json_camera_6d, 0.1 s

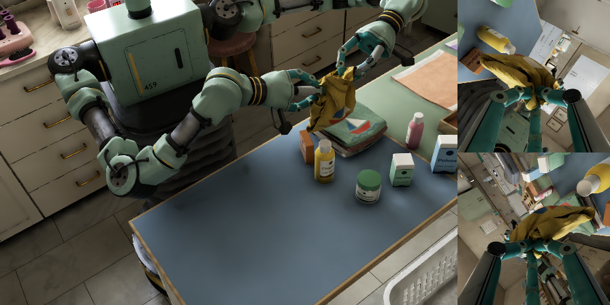R 199 -138 1004, 89 -6 45, -45 -11 89, 3, tips 0 -10 143, 6 5 142, -10 2 143. L 274 -177 1034, -63 76 -13, 37 15 -92, 5, tips 0 11 143, 6 -6 142, -11 -2 144. Base. Camera 1704, -12 -71 -70
{"right": {"position": [0.199, -0.138, 1.004], "rotation": [0.008, 0.992, 0.123, -0.451, -0.106, 0.886], "gripper": 0.003, "thumb": [0.000, -0.010, 0.143], "index": [0.006, 0.005, 0.142], "middle": [-0.010, 0.002, 0.143]}, "left": {"position": [0.274, -0.177, 1.034], "rotation": [0.682, 0.628, 0.376, 0.368, 0.150, -0.918], "gripper": 0.005, "thumb": [0.000, 0.011, 0.143], "index": [0.006, -0.006, 0.142], "middle": [-0.011, -0.002, 0.144]}, "base": [0.000, 0.000, 0.000]}

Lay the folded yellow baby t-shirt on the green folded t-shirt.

{"right": {"position": [0.229, -0.143, 1.014], "rotation": [0.018, 0.993, 0.120, -0.451, -0.099, 0.887], "gripper": 0.015, "thumb": [0.000, 0.009, 0.131], "index": [-0.016, -0.010, 0.124], "middle": [0.016, -0.009, 0.124]}, "left": {"position": [0.305, -0.182, 1.044], "rotation": [0.682, 0.625, 0.380, 0.375, 0.148, -0.915], "gripper": 0.014, "thumb": [0.000, -0.008, 0.131], "index": [-0.015, 0.009, 0.124], "middle": [0.016, 0.009, 0.123]}, "base": [0.000, 0.000, 0.000]}
